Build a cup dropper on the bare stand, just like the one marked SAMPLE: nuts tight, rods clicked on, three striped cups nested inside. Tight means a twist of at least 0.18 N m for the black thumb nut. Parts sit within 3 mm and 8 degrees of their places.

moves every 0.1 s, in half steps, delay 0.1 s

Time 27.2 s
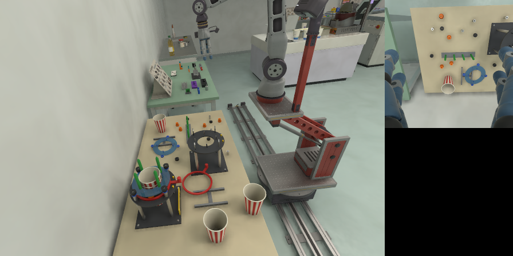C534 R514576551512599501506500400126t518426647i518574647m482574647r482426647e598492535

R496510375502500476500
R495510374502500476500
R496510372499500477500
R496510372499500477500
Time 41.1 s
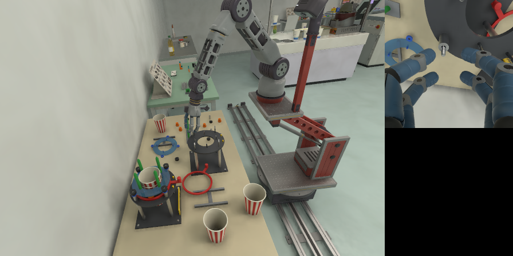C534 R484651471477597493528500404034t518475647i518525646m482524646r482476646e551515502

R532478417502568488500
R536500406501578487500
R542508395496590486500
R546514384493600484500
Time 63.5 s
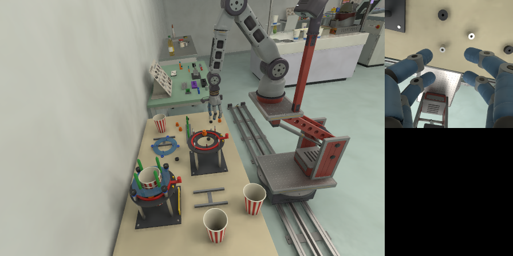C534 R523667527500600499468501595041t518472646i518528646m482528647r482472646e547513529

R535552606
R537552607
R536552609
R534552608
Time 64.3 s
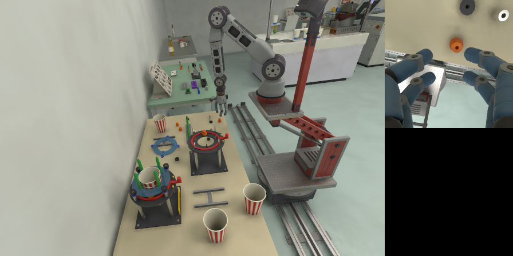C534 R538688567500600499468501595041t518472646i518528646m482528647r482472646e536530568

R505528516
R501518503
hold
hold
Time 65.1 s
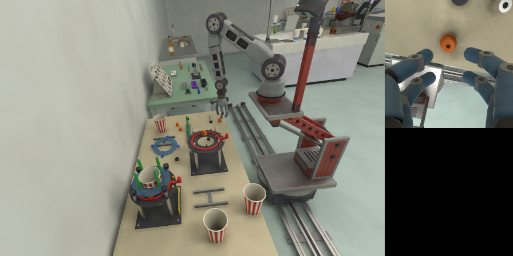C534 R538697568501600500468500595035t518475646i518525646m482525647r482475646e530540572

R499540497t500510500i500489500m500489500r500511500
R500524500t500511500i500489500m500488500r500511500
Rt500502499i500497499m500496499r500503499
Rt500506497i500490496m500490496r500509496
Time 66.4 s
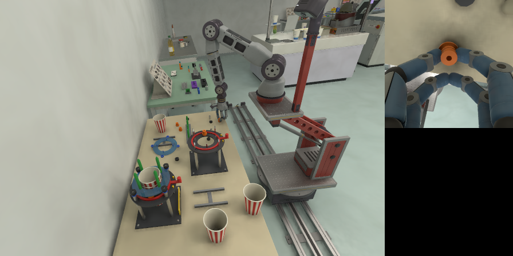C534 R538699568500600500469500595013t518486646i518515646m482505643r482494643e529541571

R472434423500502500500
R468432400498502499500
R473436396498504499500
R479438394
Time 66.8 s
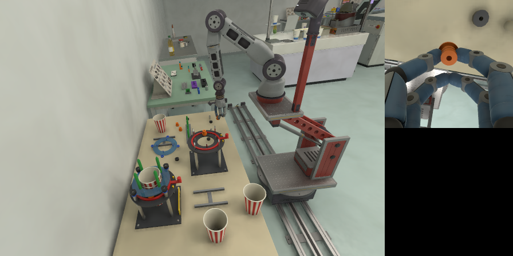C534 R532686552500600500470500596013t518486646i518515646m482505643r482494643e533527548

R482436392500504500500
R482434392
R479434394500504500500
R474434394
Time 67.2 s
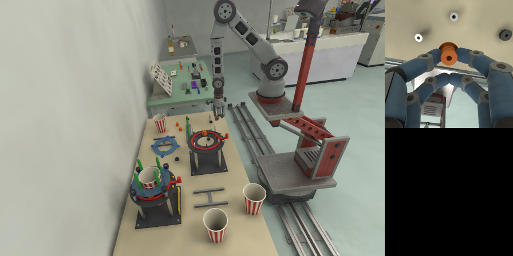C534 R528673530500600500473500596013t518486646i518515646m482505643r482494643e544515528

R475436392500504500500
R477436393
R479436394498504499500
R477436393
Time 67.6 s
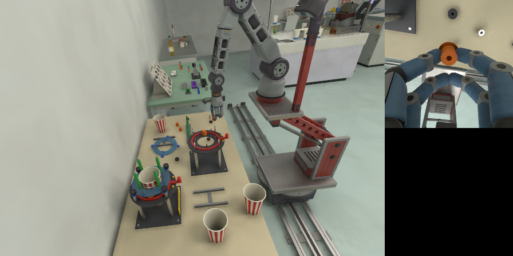C534 R523659508500600501475499597013t518486646i518515646m482505643r482494643e557507516

R477438393498504499500
R476448391
R474462387498504499500
R472484382498504499500
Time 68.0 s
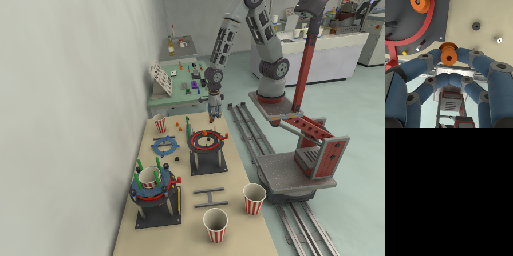C534 R517647486500600501477499597013t518486646i518515646m482505643r482494643e564506507

R473502380497504501500
R473514380
R473518384498504499500
R476524402
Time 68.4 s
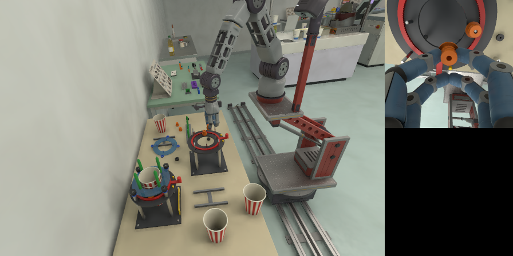C534 R511648461500600501480499598013t518486646i518515646m482505643r482494643e559513494

R482528426
R491530458499502502500
R497528485
R500518500
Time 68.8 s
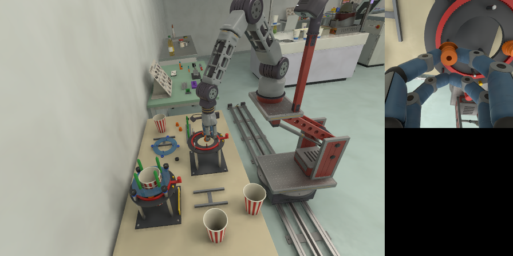C534 R508654448500600501482499598013t518486646i518515646m482505643r482494643e555519487

R499508502
hold
hold
hold
R499504502
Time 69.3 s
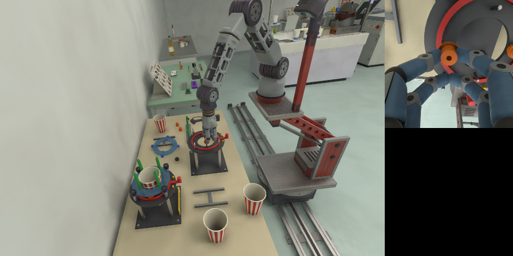C534 R508655448500600500482500598013t518486646i518515646m482505643r482494643e555520486

R498508503
R498512503
R500512500
R500512500
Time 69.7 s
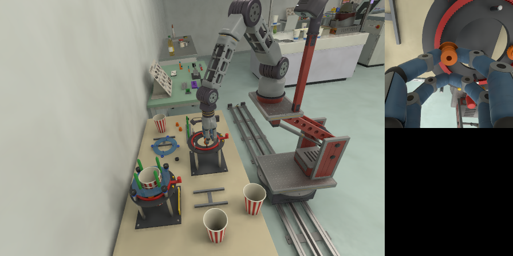C534 R508657448500600500482500598013t518486646i518515646m482505643r482494643e554521486

R500512500
R500512500
R500512500
R500510500
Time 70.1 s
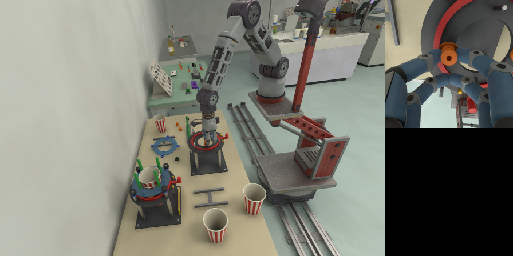C534 R508660448500600500482500598013t518486646i518515646m482505643r482494643e553522485

R500510500
R500512500
R500512500
R500512500
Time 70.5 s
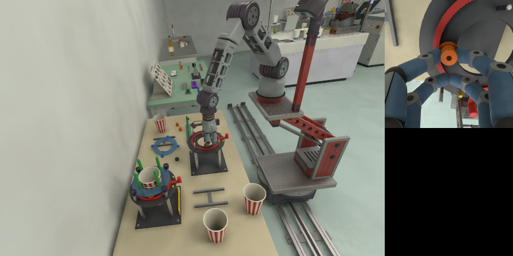C534 R508662448500600500482500598013t518486646i518515646m482505643r482494643e552524484

R500508500
hold
hold
Rt500511496i500483493m500491496r500509496
Rt500504499i500494498m500497499r500503499
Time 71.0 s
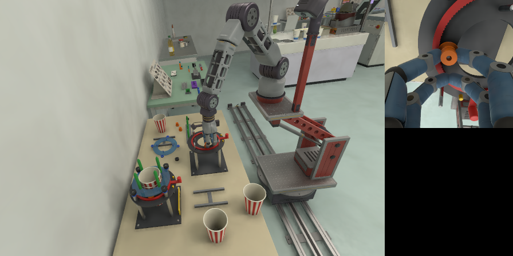C534 R508663448500600500482500598013t518486646i518515646m482505643r482494643e551524484

R500498500t500499500i500501500m500501500r500499500
hold
Ri500501500r500499500
Rt500500499m500501500
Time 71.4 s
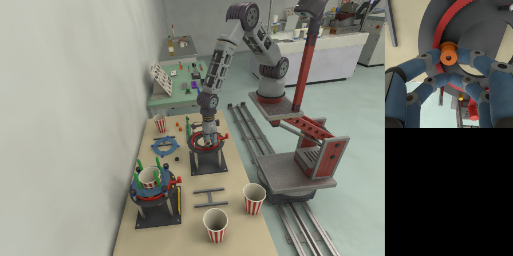C534 R508663448500600500482500598017t518484646i518517646m482507643r482493643e551524484

Rt500497500i500502500m500503500r500497500
Rt500494500i500506500m500509501r500491501
Rt500494500m500511502r500489502
Rt500497501i500503501m500510503r500490503
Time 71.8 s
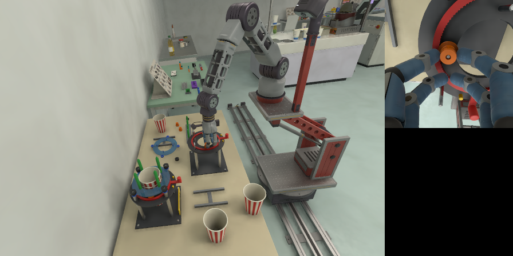C534 R508663448500600500482500598025t518479646i518520646m482512644r482487644e551524484

R500496500i500501500m500507502r500493502
R500478500t500496500i500504500m500508501r500492501
R495456509t500494500i500506500m500509501r500492501
R479444541500496500500
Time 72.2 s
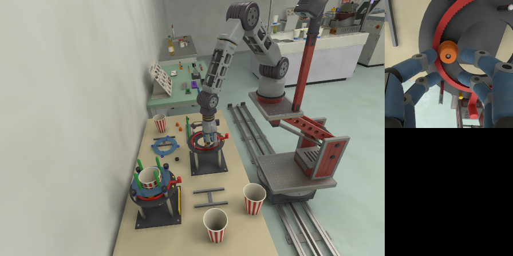C534 R508660449500600500482500598033t518475647i518524646m482523646r482477646e553521486

R463446580500494500500r500496500
R451458605500494500500r500498500
R446470614500494500500
R445484616500492500500
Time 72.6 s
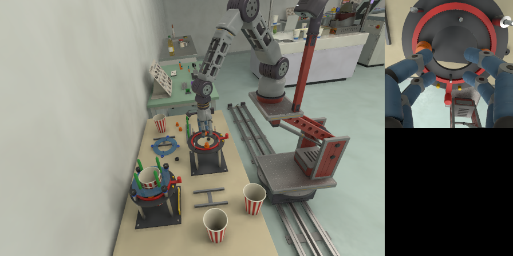C534 R500650465500600500478500598041t518472647i518528647m482528647r482472646e552515499

R445494616500492500500
R445508616503492499500
R446520614502492501500
R447534612502494501500
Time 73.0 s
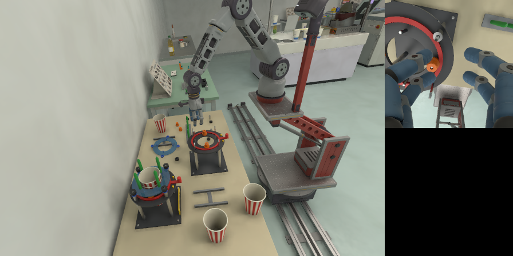C534 R489650489500600500472500596041t518472647i518528647m482528647r482472646e546516512

R448542611502494501500
R449548609502492501500
R449546609502492501500
R447546608502494501500
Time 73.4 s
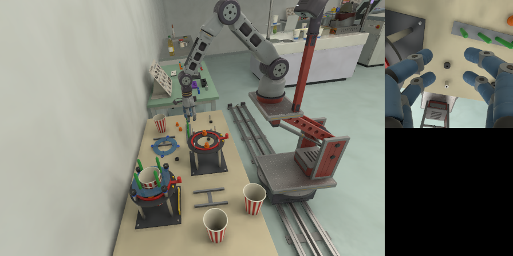C534 R479659512500600500467500595041t518472647i518528647m482528647r482472646e536523523

R449546609502494501500
R451548610502494501500
R451546610500494500500
R449546609500494500500
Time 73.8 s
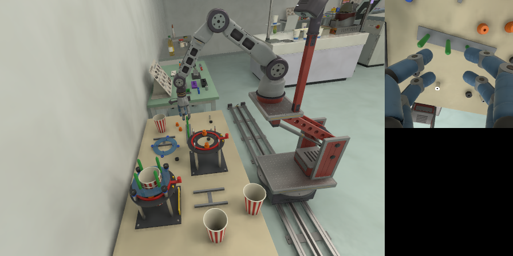C534 R468668535500600500463500593041t518472647i518528647m482528647r482472646e526533536

R449548609502492501500
R451552605502492501500
R453556597501494503500
R464560576501496503500
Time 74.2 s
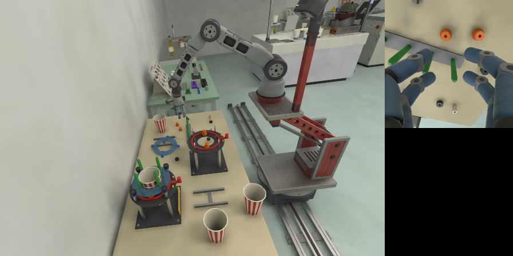C534 R458679558501600500459501591041t518472647i518528647m482528647r482472646e518547549

R476560551
R488550525502498501500
R494538510
R499520502
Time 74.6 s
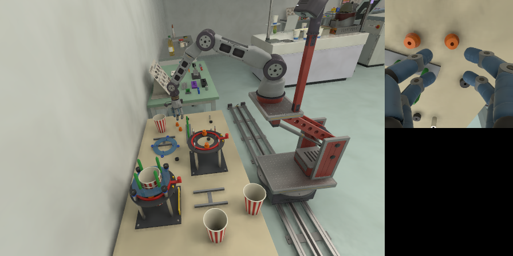C534 R454690567500600500457500590041t518472647i518528647m482528647r482472646e514557554

hold
hold
hold
R501526503t500502500i500498500m500498500r500502500
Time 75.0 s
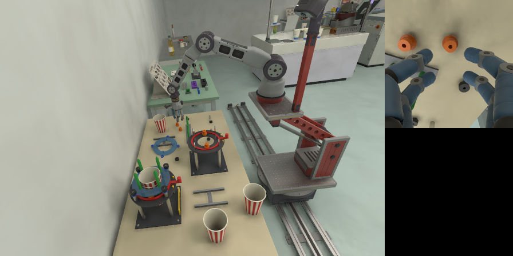C534 R454692567500600500457500590041t518472647i518528647m482528647r482472646e514557554

R500550504t500505500i500495500m500494500r500505500
R500558504t500509500i500491500m500491500r500508500
R500542500500500500500t500510500i500489500m500489500r500510500
R500524500t500511500i500488500m500489500r500511500
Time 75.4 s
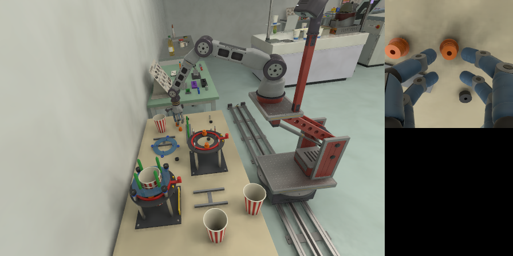C534 R454701568500600500457500590024t518480647i518520647m482520647r482479647e511565555

R500508500t500502499i500497499m500497499r500502499
Rt500506497i500491496m500491496r500509496
Rt500512494i500482492m500484492r500515493
Rt500516493i500478490m500480490r500520491
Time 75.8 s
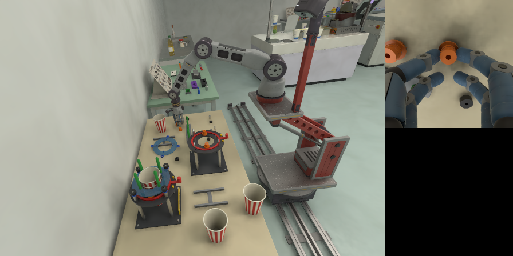C534 R454703568500600500457500590016t518484646i518516646m482509643r482490643e511566555

Rm500486494r500514494
Rt500515494i500479491
hold
R500496500
R501476498
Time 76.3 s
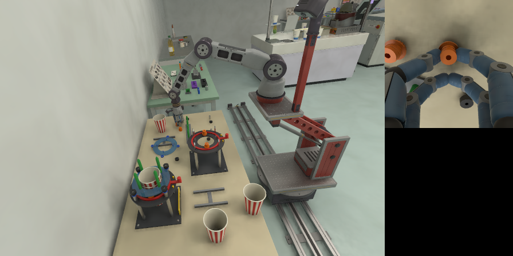C534 R454702568500600500457500590014t518485646i518515646m482505642r482494642e511565555

R501452494
R508418477
R517400457
R526402432
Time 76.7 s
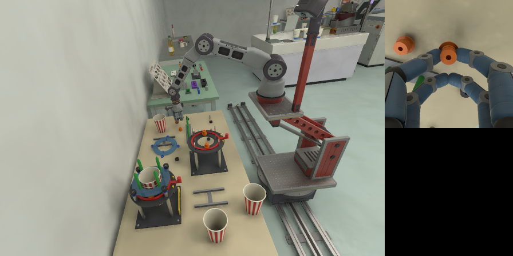C534 R455690565500600500457500590014t518485646i518515646m482505642r482494642e516552551

R533422411
R539438396
R542444391
R542450388
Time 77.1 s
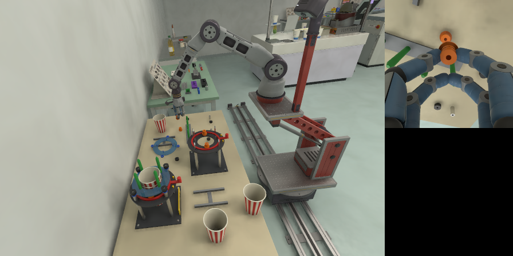C534 R462674546499600501457499590014t518485646i518515646m482505642r482494642e523537538

R542448388498500499500
R541450390
R542448391
R542450388
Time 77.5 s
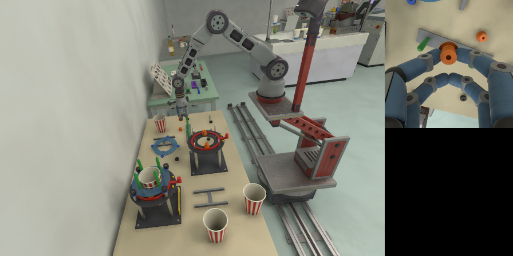C534 R470664523499600500457499590014t518485646i518515646m482505642r482494642e532527525

R542448388
R542450388
R543450389
R543454389
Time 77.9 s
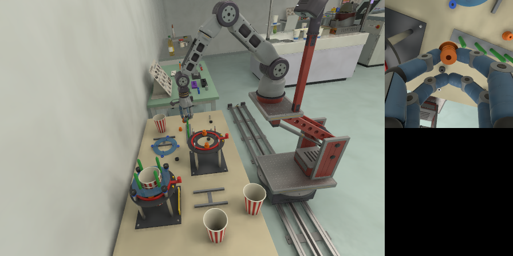C534 R478653500500600501457499590014t518485646i518515646m482505642r482494642e542519513

R544460387
R543480385
R542502386
R535524405498500499500
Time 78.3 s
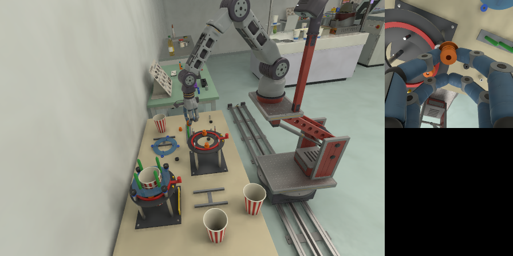C534 R487647476500600501457499590014t518485646i518515646m482505642r482494642e548517502

R525536429
R514538462
R506532485
R501518498
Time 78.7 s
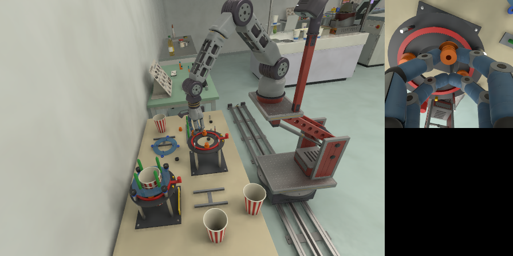C534 R492653463500600501457499590014t518485646i518515646m482505642r482494642e547521495

hold
hold
R500500500
hold
R500504500
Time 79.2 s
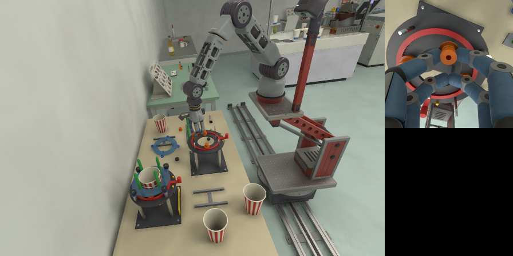C534 R492655463500600500457500590014t518485646i518515646m482505642r482494642e546522495

R502510501
R502512501
R500512500
R498510499
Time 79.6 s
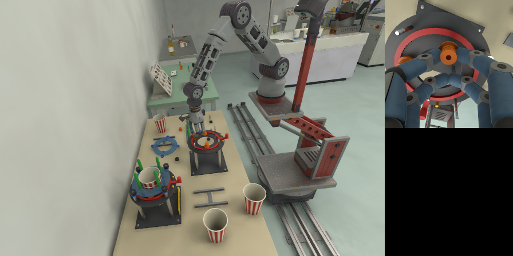C534 R492657463500600500457500590014t518485646i518515646m482505642r482494642e545523494

R500512500
R500512500
R500512500
R500510500
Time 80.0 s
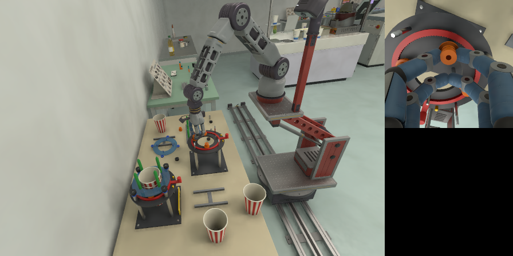C534 R492660463500600500457500590014t518485646i518515646m482505642r482494642e544524494

R500512500
R500512500
R500512500
R500510500
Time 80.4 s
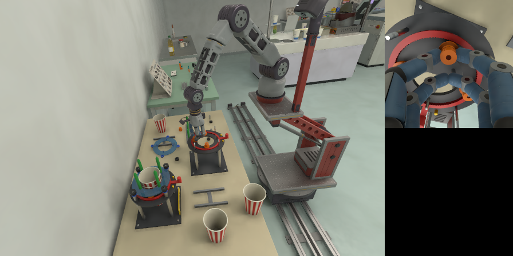C534 R492662463500600500457500590014t518485646i518515646m482505642r482494642e543525493

R500510500
R500506500
hold
hold
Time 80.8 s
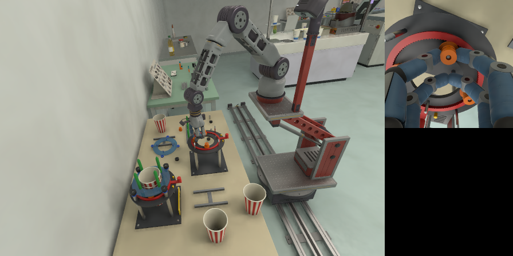C534 R492663463500600500457500590014t518485646i518515646m482505642r482494642e543526493

hold
Rt500507497i500489496m500495498r500506498
R500498500t500499500i500499500m500499500r500501500
Ri500501500m500501500r500499500
hold
Rt500500499i500501500m500501500
Rt500499500m500501500r500499500
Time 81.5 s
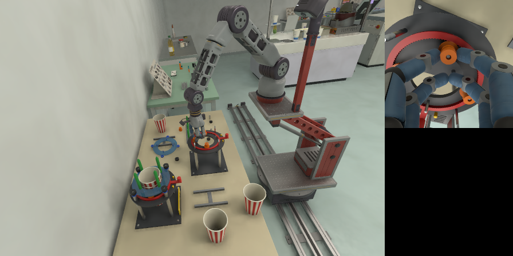C534 R492663463500600500457500590018t518483646i518517646m482507643r482492643e543526493

Rt500496500i500504500m500504500r500496500
Rt500496500
Rm500506501r500494501
Rt500499500m500509502r500492502
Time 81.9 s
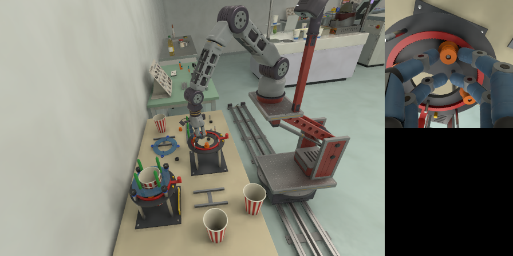C534 R492663463500600500457500590026t518479646i518521646m482510643r482489643e543526493

R500496500t500499501i500502500m500510503r500491503
R500478500t500495501i500505500m500512503r500489503
R498454503500496500500t500493501i500507501m500511502r500490502
R488434525500476500500i500505500
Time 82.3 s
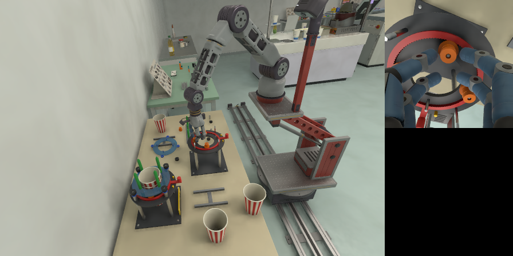C534 R492660463500600500457500590032t518476647i518524646m482522646r482478646e545524494

R475430553500452500500i500503500r500496500
R461452579500428500500m500502500
R452482595502412501500
R450508603503404499500m500501500r500499500
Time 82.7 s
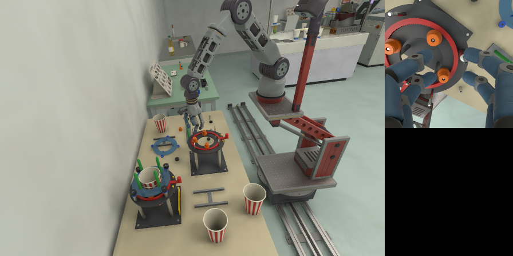C534 R486649475500600499426500567040t518472647i518528647m482527646r482472646e546518505

R452520604502402501500
R450538603502404501500
R450550603502406501500
R449558600502406501500
